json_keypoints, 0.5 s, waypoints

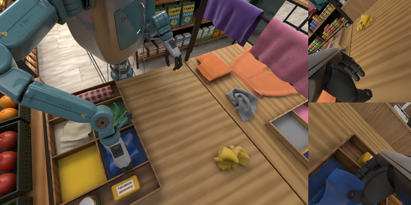R 472 -501 790, 0 0 -100, 84 -55 0, 24, tips 15 26 125, 21 67 126, 4 62 124. L 395 5 853, 8 -1 -100, -97 22 -9, 30, tips 15 -24 124, 21 -70 125, 4 -69 125. Base. Camera 599 -538 1379, -26 47 -85, 85 53 4
{"right": {"points": [472.1, -500.8, 910.2, 453.8, -489.1, 790.2, 490.3, -512.9, 790.2], "thumb": [15.1, 26.1, 124.5], "index": [21.0, 67.1, 126.2], "middle": [4.1, 62.3, 124.4]}, "left": {"points": [385.2, 6.9, 973.0, 370.8, 10.8, 851.3, 419.8, -0.3, 855.6], "thumb": [15.1, -24.0, 124.1], "index": [20.7, -69.5, 125.3], "middle": [3.9, -69.3, 125.0]}, "base": [0.0, 0.0, 0.000]}

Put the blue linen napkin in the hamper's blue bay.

{"right": {"points": [470.9, -499.2, 912.2, 448.5, -485.0, 792.2, 493.4, -513.5, 792.2], "thumb": [15.4, 24.2, 124.1], "index": [21.0, 69.6, 125.4], "middle": [4.1, 75.5, 125.3]}, "left": {"points": [384.9, 6.8, 972.8, 370.2, 10.8, 851.0, 419.8, -0.4, 855.4], "thumb": [15.9, -23.6, 124.5], "index": [20.3, -69.6, 125.4], "middle": [3.9, -69.1, 124.9]}, "base": [-0.2, 0.0, 0.000]}
